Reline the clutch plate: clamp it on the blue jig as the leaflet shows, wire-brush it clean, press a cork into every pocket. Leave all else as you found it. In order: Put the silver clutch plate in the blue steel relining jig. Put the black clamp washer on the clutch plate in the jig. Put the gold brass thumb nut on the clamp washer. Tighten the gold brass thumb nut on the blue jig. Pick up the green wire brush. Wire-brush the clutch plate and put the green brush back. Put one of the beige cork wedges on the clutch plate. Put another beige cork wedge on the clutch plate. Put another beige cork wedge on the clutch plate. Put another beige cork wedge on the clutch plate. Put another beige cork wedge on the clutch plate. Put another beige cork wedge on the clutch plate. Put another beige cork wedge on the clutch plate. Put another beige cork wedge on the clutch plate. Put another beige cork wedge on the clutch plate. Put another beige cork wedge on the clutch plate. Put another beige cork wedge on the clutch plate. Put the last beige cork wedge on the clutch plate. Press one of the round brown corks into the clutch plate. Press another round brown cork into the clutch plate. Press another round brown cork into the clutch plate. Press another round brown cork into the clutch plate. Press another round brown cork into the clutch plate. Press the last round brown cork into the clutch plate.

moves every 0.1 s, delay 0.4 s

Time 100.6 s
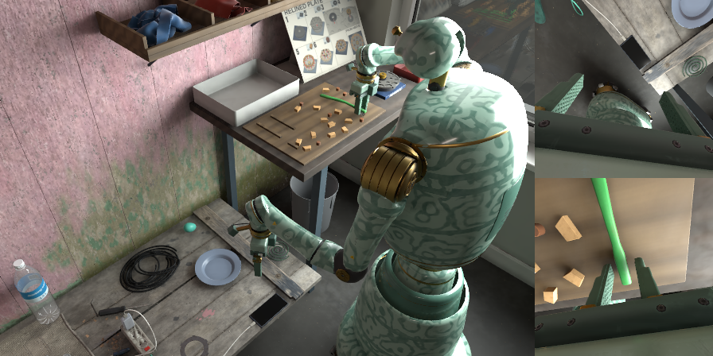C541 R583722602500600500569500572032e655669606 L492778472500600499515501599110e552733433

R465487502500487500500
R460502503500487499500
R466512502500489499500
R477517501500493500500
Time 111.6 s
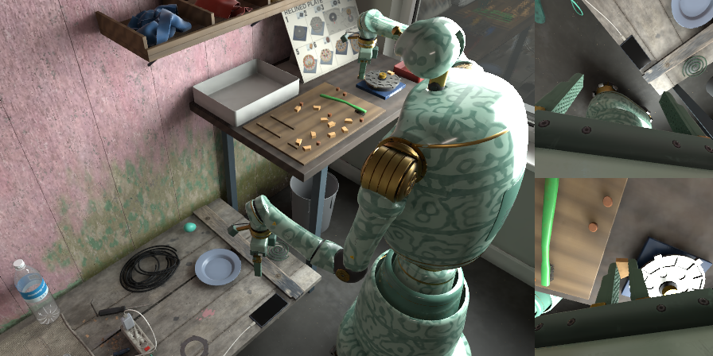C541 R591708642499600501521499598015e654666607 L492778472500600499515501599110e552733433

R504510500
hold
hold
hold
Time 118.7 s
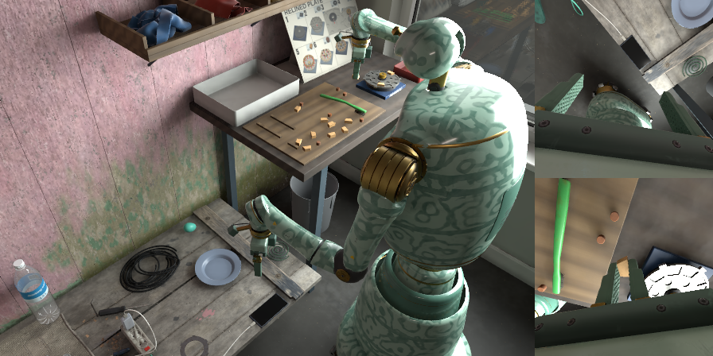C541 R585708644500600500522500597015e645668608 L493778472500600499515501599110e552733433

R536504528
R528509522
R516513513
R507515506501501499500
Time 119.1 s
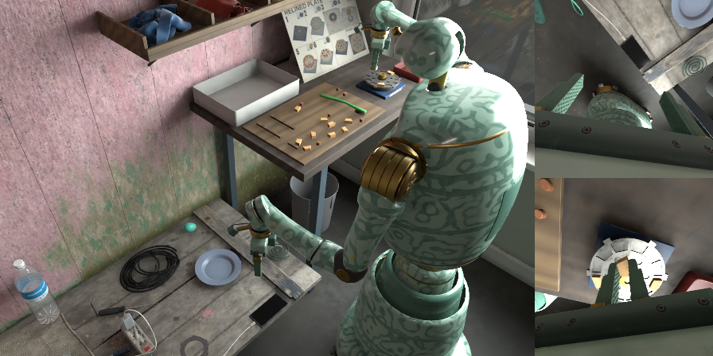C541 R605707660500600499526501597015e652666607 L492778472500600499515501599110e552733433

R502510502
hold
hold
hold
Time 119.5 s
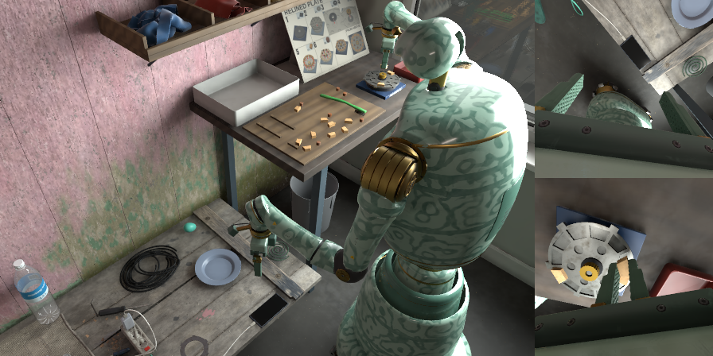C541 R616712668500600500527500596015e653666607 L493778472500600499515501599110e552733433

R501502499
R502504498
R501504499
R500504500
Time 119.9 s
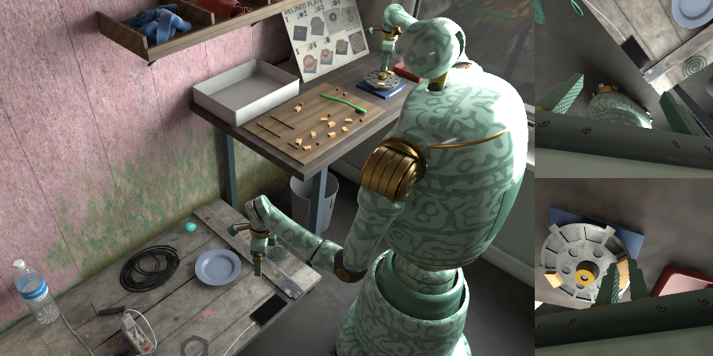C541 R616714669500600500528500596015e653667607 L492778472500600499515501599110e552733433

R498503500
R498501500
R500502500
R501503499
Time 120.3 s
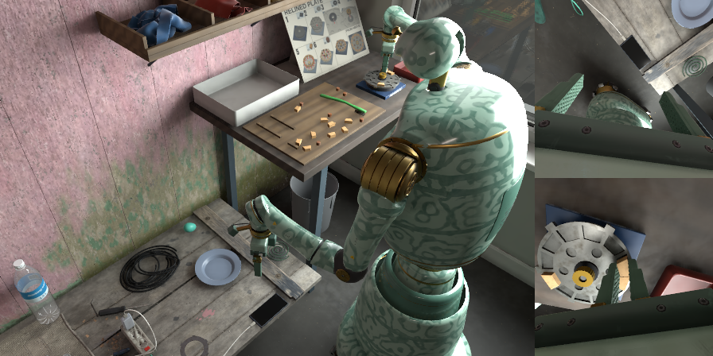C541 R617716668500600500528500596015e653668606 L493778472500600499515501599110e552733433

R501502499
hold
hold
R501500500
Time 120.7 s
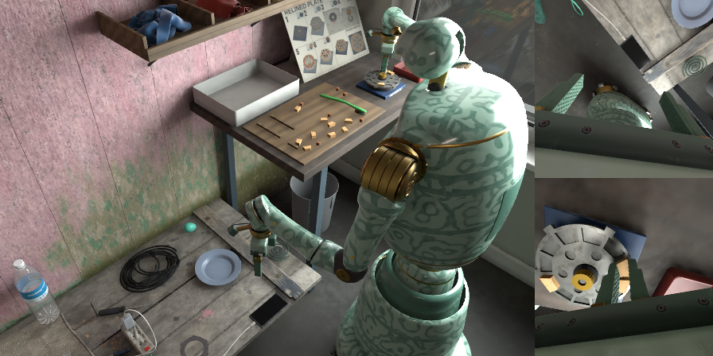C541 R616717669500600500528500596015e653668607 L493778472500600499515501599110e552733433

hold
hold
R500500499500500500514
R500500499500500500510
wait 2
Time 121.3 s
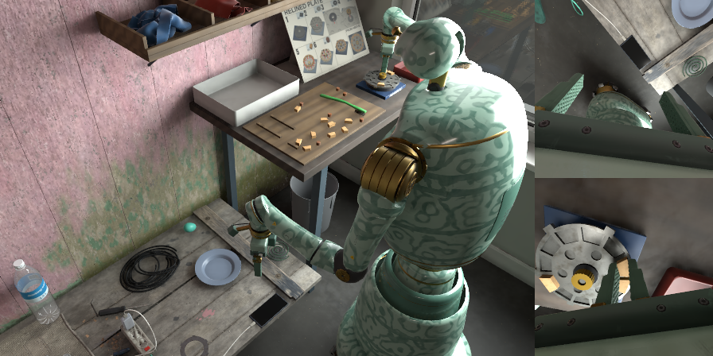C541 R616717668500600500528500596015e653668606 L492778472500600499515501599110e552733433

R500498500
R499489498
R497479493500499500505
R489477480
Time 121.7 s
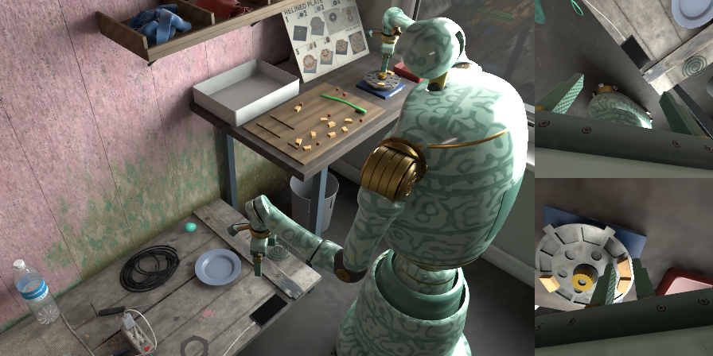C541 R616717668500600500528500596025e653668606 L492778472500600499515501599110e552733433

R481482466500499500500
R475491454
R470499447499498500500
R468502444
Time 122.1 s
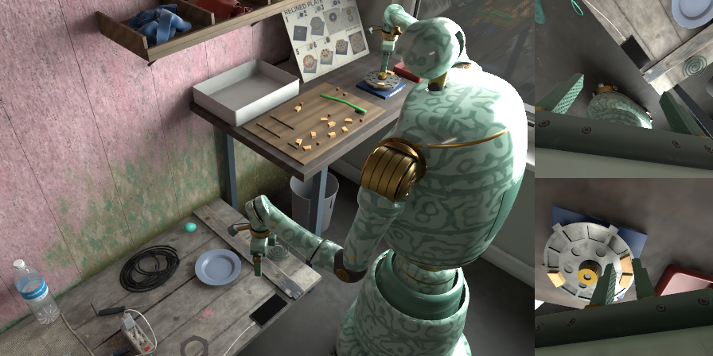C541 R616712667500600500527500596026e654667606 L492778472500600499515501599110e552733433

R467503443498498500500
R468503443498497500500
R468503442499497500500
R467502443499498500500
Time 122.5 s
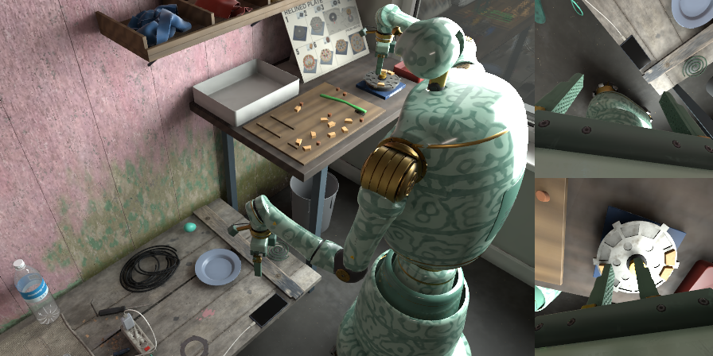C541 R605707649500600502525498597030e661664605 L493778472500600499515501599110e552733433

R467502443498498500500
R468502444499498500500
R470503447499498500500
R474507454499498501500
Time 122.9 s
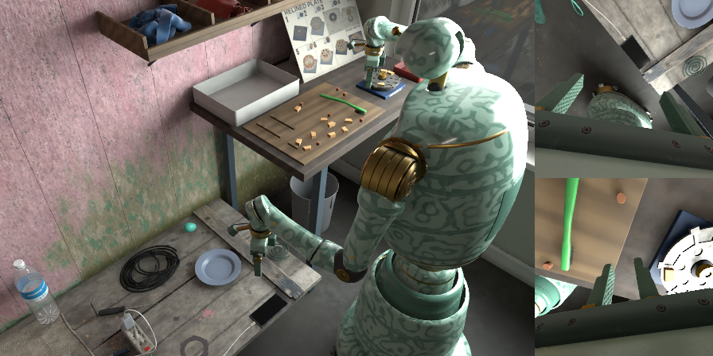C541 R591709623501600501522499598030e659665605 L492778472500600499515501599110e552733433

R479511463
R487515477499499500500
R493516489
R498510496
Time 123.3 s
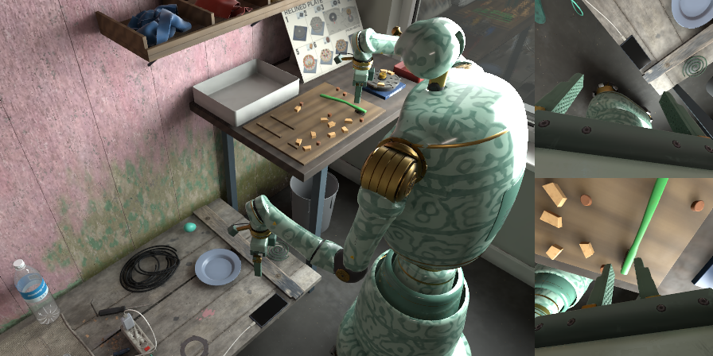C541 R577710599501600501519499598030e647668607 L492778472500600499515501599110e552733433

R500503498
hold
hold
R500506500
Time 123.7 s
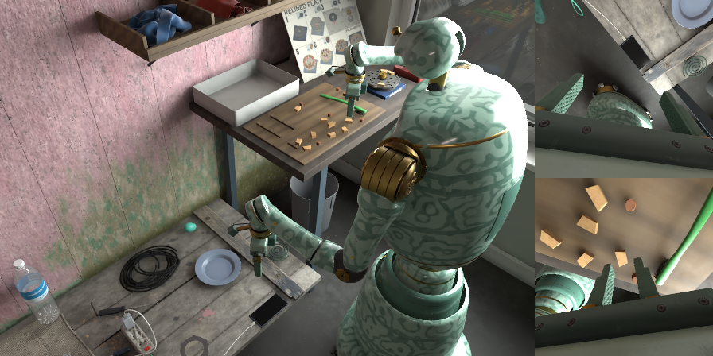C541 R570716589501600500518500598030e639672607 L492778472500600499515501599110e552733433

R499511499
R500512499
R500509500
R500506500e501508498
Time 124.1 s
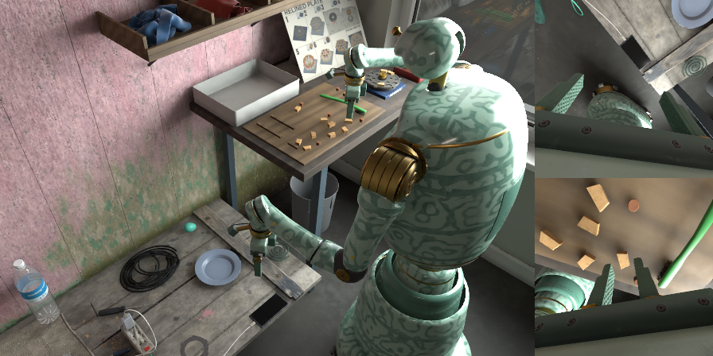C541 R570717588500600500517500598030e639673607 L492778472500600499515501599110e552733433

R500504500
hold
R500500500500500501478
hold
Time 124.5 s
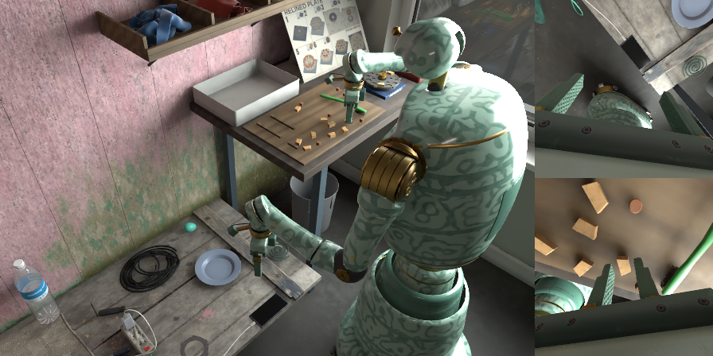C541 R570722588501600500517500598030e639676607 L492778472500600499515501599110e552733433

hold
hold
R501498500
R501489500501501500500
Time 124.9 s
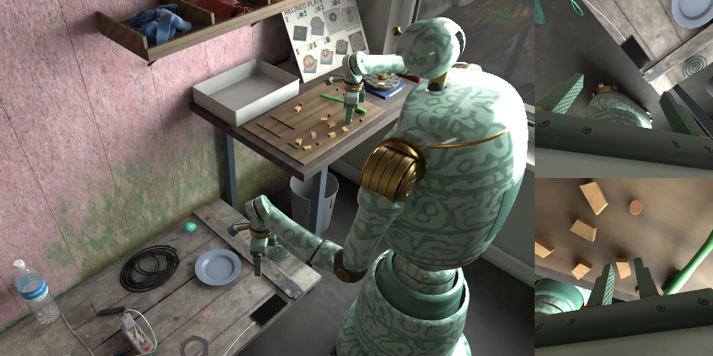C541 R570723588500600500517500598022e639678606 L492778472500600499515501599110e552733433

R502479502501503500500
R506472511500508499500
R511471523499514499500
R517479538499521500500
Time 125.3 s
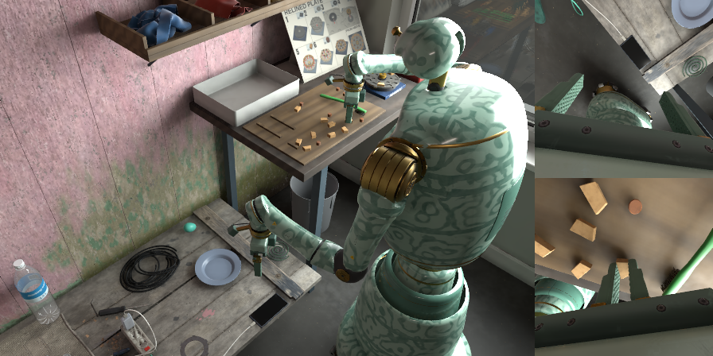C541 R570723588500600500518500598015e640677606 L492778472500600499515501599110e552733433

R523490550500526500500
R525496555501529500500
R525496556501531500500
R526496556501531500500
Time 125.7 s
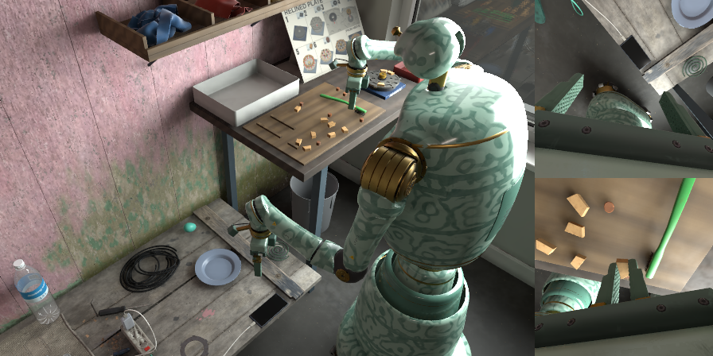C541 R573711596500600500534500594015e642670608 L492778472500600499515501599110e552733433

R526496555501530500500
R524496553501528500500
R523498551501525499500
R520503543501520499500
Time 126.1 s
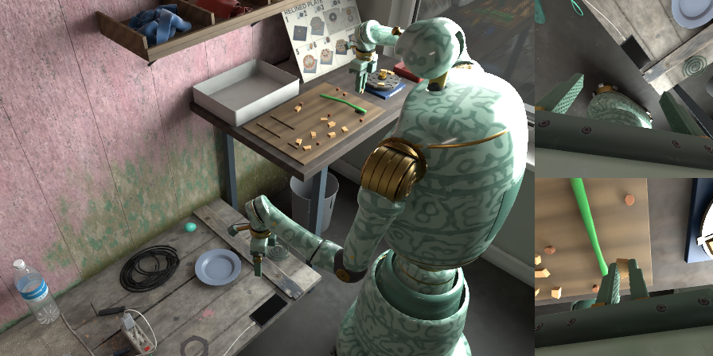C541 R584709620500600499572501570015e654665607 L492778472500600499515501599110e552733433

R515508534502514500500
R509513521502508500500
R504516510501504500500
R501511503
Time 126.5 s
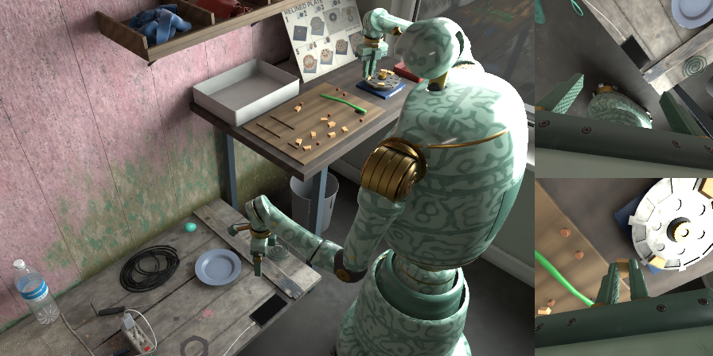C541 R595708643500600499594500535015e656663606 L492778472500600499515501599110e552733433

R500503500
hold
hold
hold
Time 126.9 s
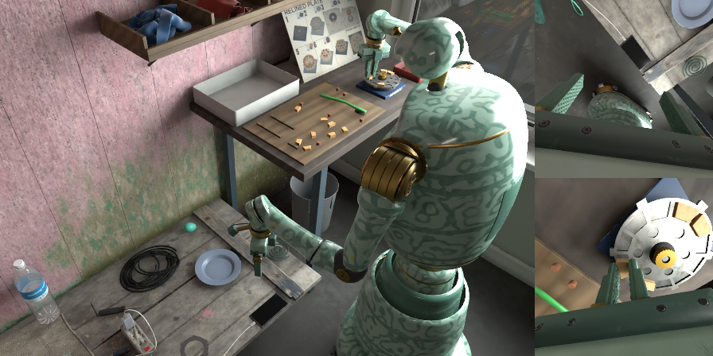C541 R599714652500600500597500524015e655665607 L492778472500600499515501599110e552733433

hold
R500501500
R500503500
R500505500
R501505500
R500503501
R500501502
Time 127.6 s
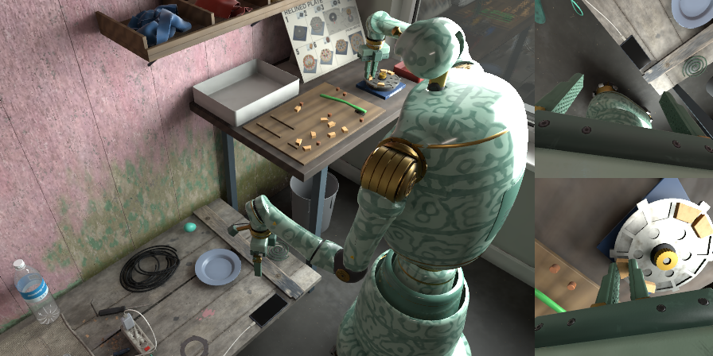C541 R599714652500600500597500524015e655665606 L492778472500600499515501599110e552733433

R500502500
R501503500
R501503499
R501502499
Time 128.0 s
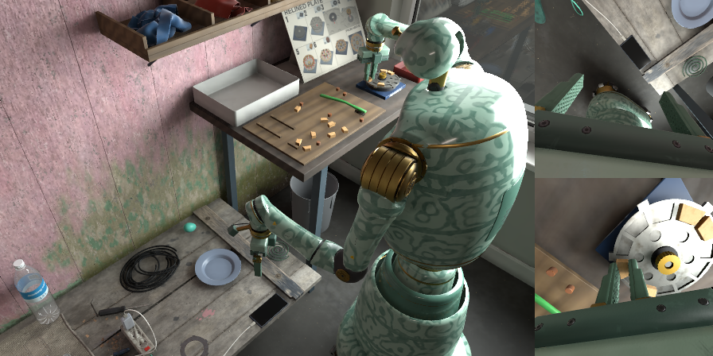C541 R599716652500600500597500524015e655666606 L493778472500600499515501599110e552733433

R501501499
hold
R501500500
hold
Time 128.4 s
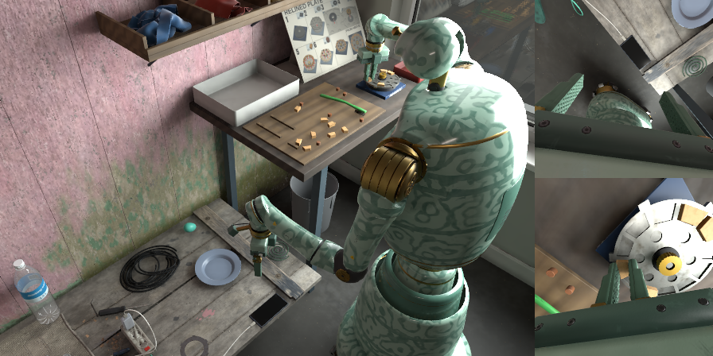C541 R598717652500600500597500524015e655666606 L492778472500600499515501599110e552733433

hold
R500500499500500500514
R500500499500500500510
R500500500
hold
R500498499
R500489498
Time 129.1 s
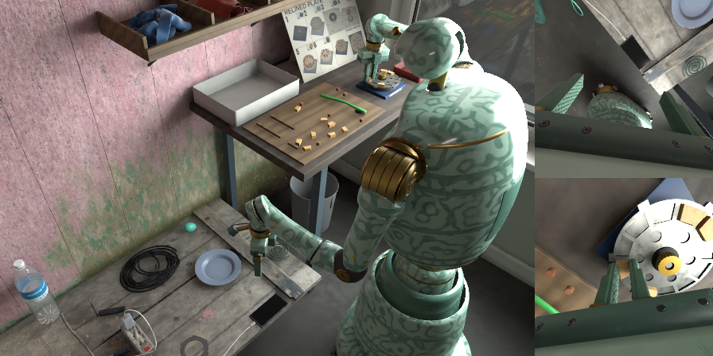C541 R599717652500600500597500524029e655666606 L492778472500600499515501599110e552733433

R498480494500500500506
R492478482
R487481469
R482490457500499499500
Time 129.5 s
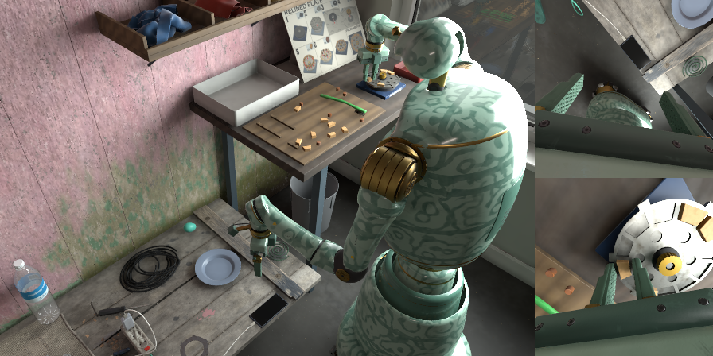C541 R598717652500600500597500524025e655666606 L492778472500600499515501599110e552733433

R477498448
R475502444499499500500
R476502443499498500500
R476502443499498500500
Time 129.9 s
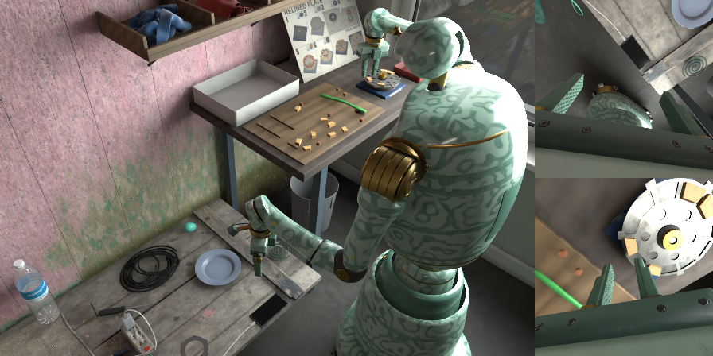C541 R595708644500600501597500524031e656663606 L492778472500600499515501599110e552733433

R476503444
R475503444499498500500
R475502443
R477502445499499500500
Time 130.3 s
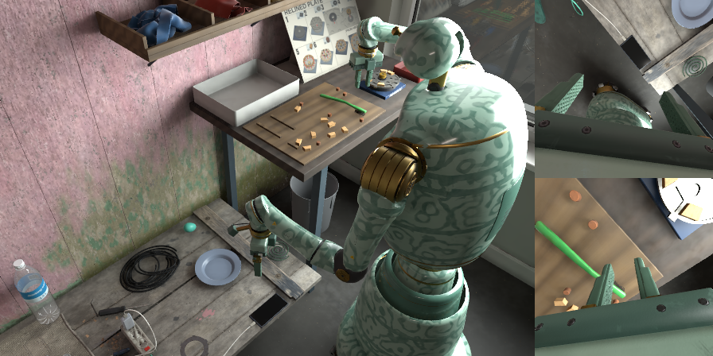C541 R585708620500600501596499526031e655663607 L492778472500600499515501599110e552733433

R478503449499499500500e464506501
R481507457e467509499
R486511466499499500500
R492515479
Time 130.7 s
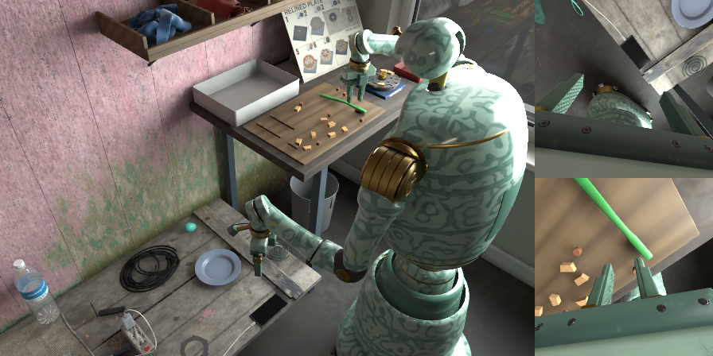C541 R574710596500600501596499529031e644664608 L492778472500600499515501599110e552733433

R496516490
R499510496
hold
hold
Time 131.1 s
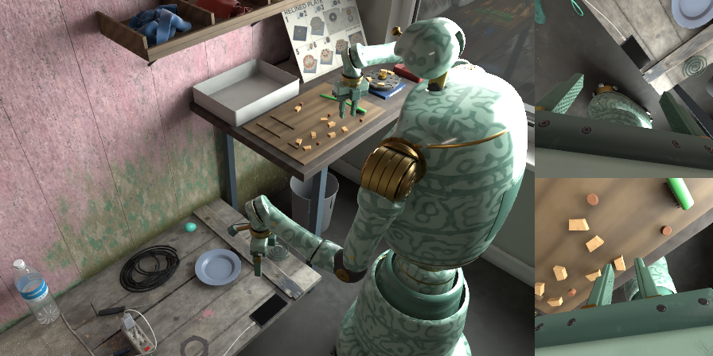C541 R566713577501600501595499530031e630667608 L492778472500600499515501599110e552733433

hold
R500505500
R500511499500501501500
R500511499
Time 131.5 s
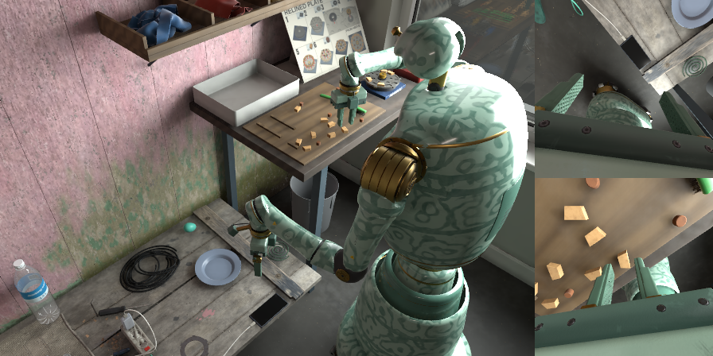C541 R565717574501600500595499530031e628670607 L492778472500600499515501599110e552733433

R501509500
R501506500
R500504499
R500502499
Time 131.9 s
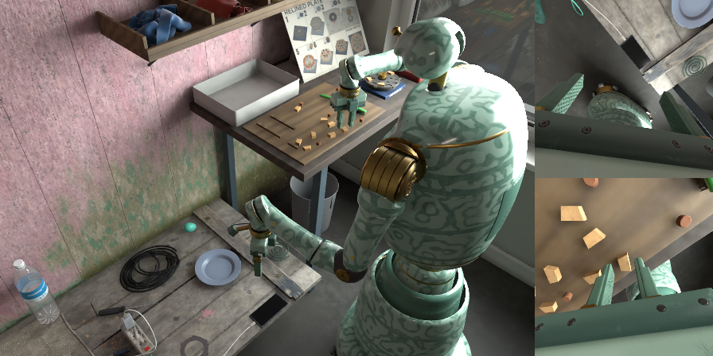C541 R565721574500600500596500529031e628672607 L492778472500600499515501599110e552733433

R500501500500500500478
hold
hold
hold
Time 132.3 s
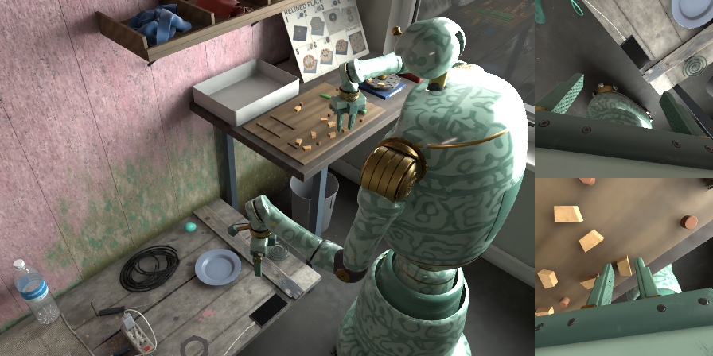C541 R565723574500600500596500529031e629674607 L492778472500600499515501599110e552733433

R501497500
R501488500
R502478502
R510472512
R519471525
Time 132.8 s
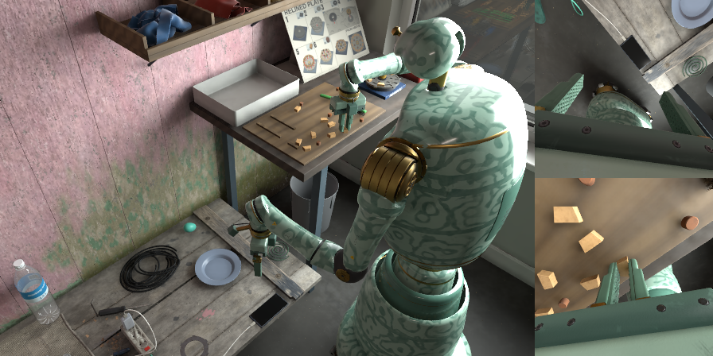C541 R565723574500600500596500529015e629674607 L492778472500600499515501599110e552733433

R529480538500501500500
R535492548
R538497552500501499500
R539498552500501499500
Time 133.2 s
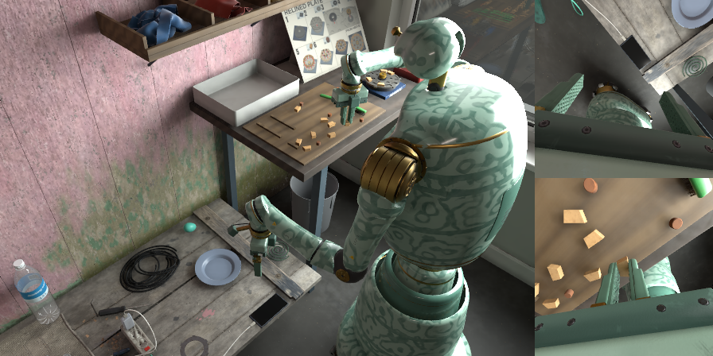C541 R566715576499600500596500529015e631668608 L492778472500600499515501599110e552733433

R539498552
R538498552501501500500
R538498552501502500500
R538498552
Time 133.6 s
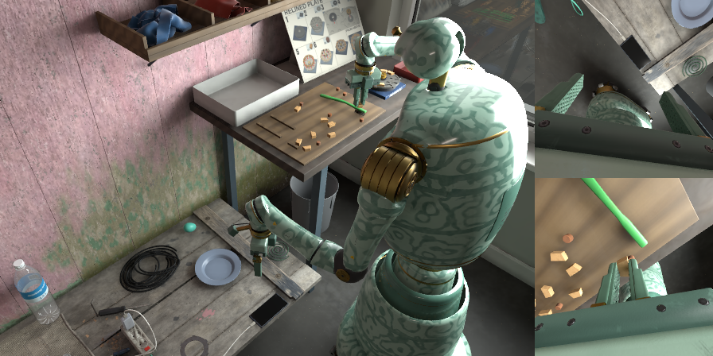C541 R581710596500600500596501528015e652663607 L493778472500600499515501599110e552733433

R539498552
R538497552501501500500
R537497551
R536499548501501499500
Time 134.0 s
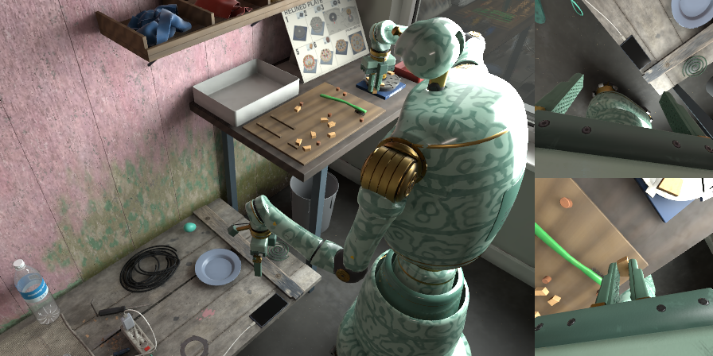C541 R598709619499600499596501527015e668659603 L492778472500600499515501599110e552733433

R531503542
R524509533501501499500
R515514521
R507516510
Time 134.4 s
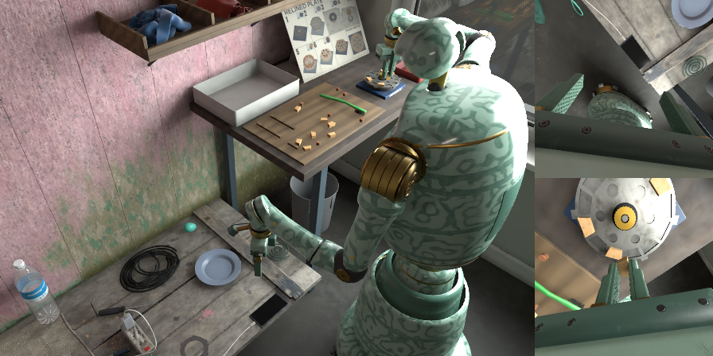C541 R615707643499600499597501526015e673658600 L493778472500600499515501599110e552733433

R502511504501500500500
hold
hold
R500500499
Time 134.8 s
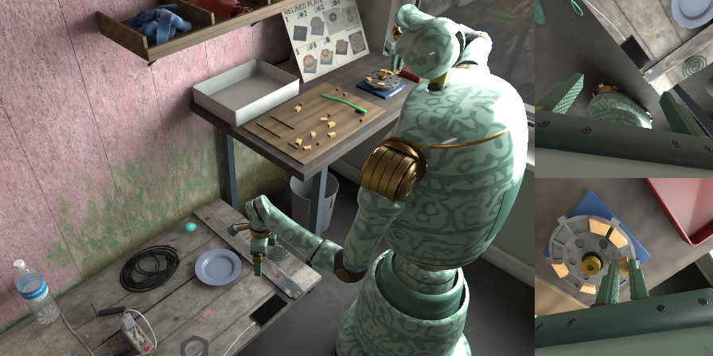C541 R625711657500600499597500524015e671659601 L493778472500600499515501599110e552733433

hold
R501502499
R501503498
R501504499
R500504500
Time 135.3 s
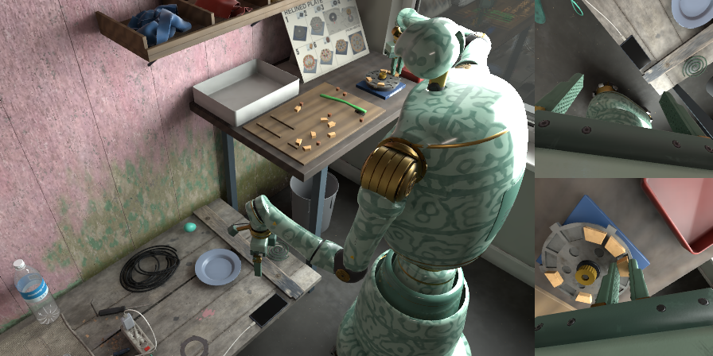C541 R626714658500600500597500524015e671660601 L492778472500600499515501599110e552733433

R499503501
R499502502
R500502500
R500503499
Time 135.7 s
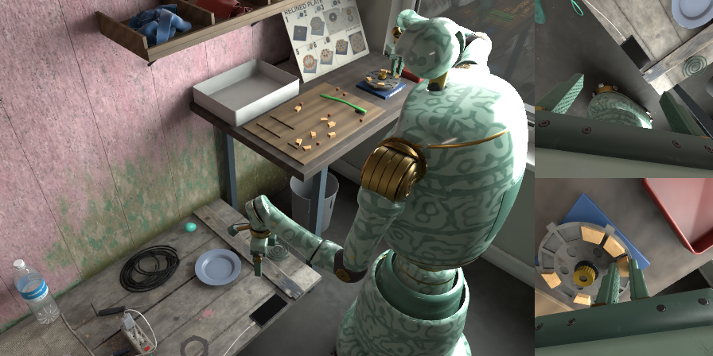C541 R626715658500600500597500524015e671660601 L493778472500600499515501599110e552733433

hold
hold
hold
R500501499
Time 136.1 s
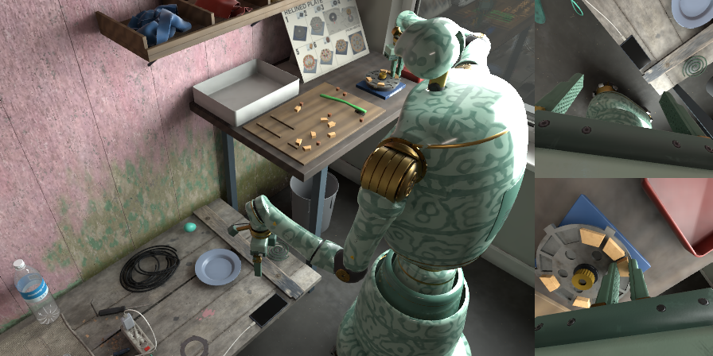C541 R626717658500600500597500524015e670660601 L493778472500600499515501599110e552733433

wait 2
R501500499500500500514
R501500499500500500510
R500500500
hold
R499494499
R498484497500499500500
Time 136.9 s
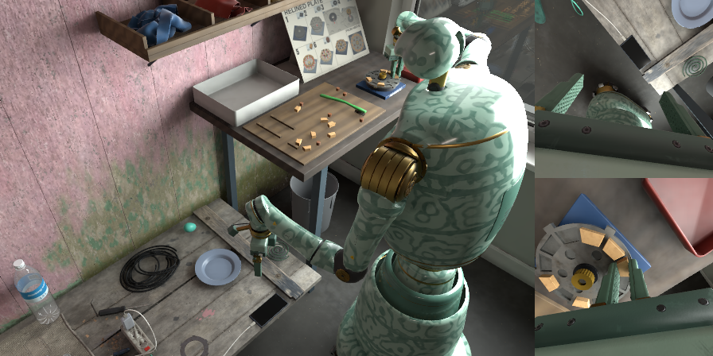C541 R626717658500600500597500524019e671660601 L492778472500600499515501599110e552733433

R490478491500495500500
R478478481500490500500
R467485470500485500500
R458495463499481500500
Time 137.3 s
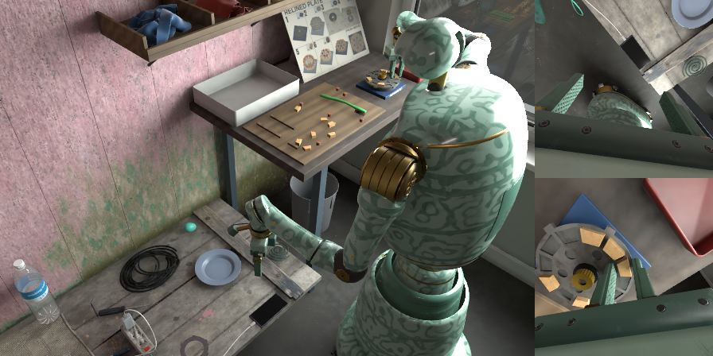C541 R626716658500600500597500524025e671660601 L492778472500600499515501599110e552733433

R454501459499477500500
R452502458499475500500
R452502458499474500500
R452502458500472500500
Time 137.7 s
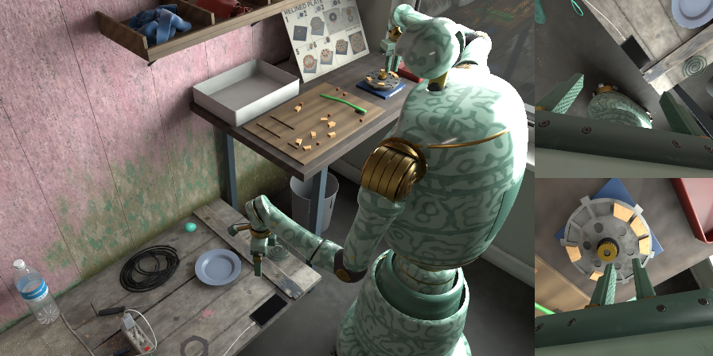C541 R617708650500600501592500538025e670659601 L492778472500600499515501599110e552733433

R452502458500472501500
R453502458499472501500
R453502458499473500500
R453502458499474500500
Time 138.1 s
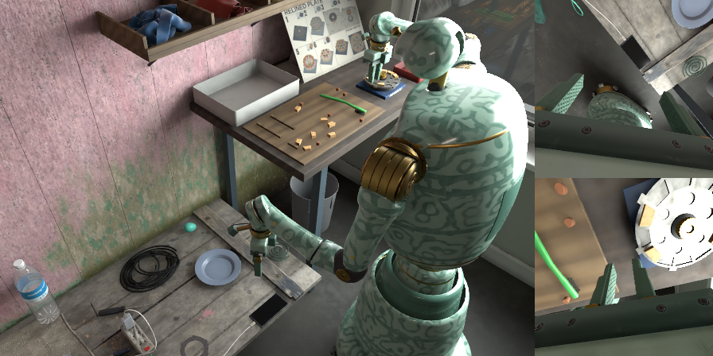C541 R596708632501600500572499569025e662662605 L493778472500600499515501599110e552733433

R453501459500475500500
R455502460500478500500
R460504464500482501500
R467508471500486501500
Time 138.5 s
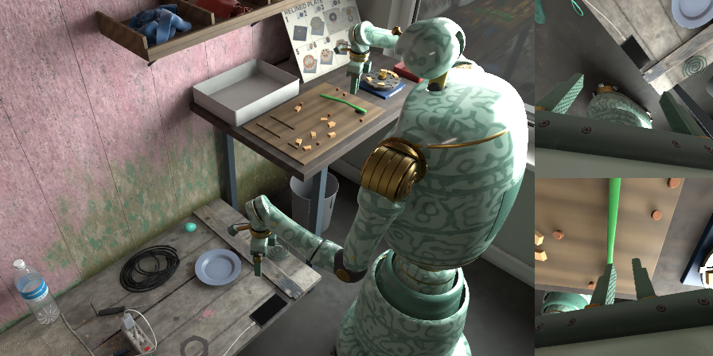C541 R575709613500600500536500593025e645667608 L493778472500600499515501599110e552733433

R477513480499490501500
R488517489499495501500
R495514495
R499506498500500500500
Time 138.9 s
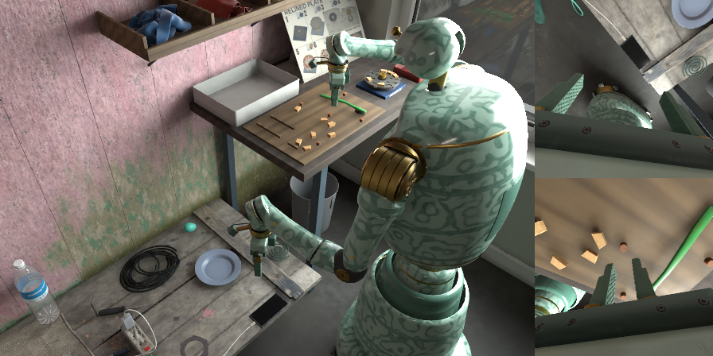C541 R555711596501600501503499600025e624670607 L492778472500600499515501599110e552733433

hold
hold
hold
R501505500
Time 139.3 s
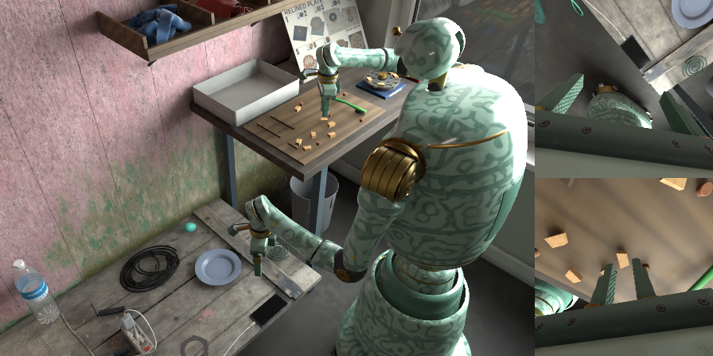C541 R548717590500600500493500600025e617675604 L492778472500600499515501599110e552733433

R501511500
R500511500
R500509499
R500506499501500501500
